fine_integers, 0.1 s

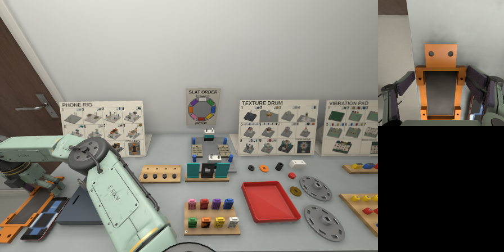R 532 609 11, 0 0 -100, 1 -100 0, 108. Base. Head 0 36. Camera 243 0 558, 81 0 -59, 0 -100 0
53163,60946,1073,31381,166,-9,10814,0,0,0,9,6285

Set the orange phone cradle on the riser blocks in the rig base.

53163,60946,1073,31468,166,-9,8811,-6,0,0,24,6287
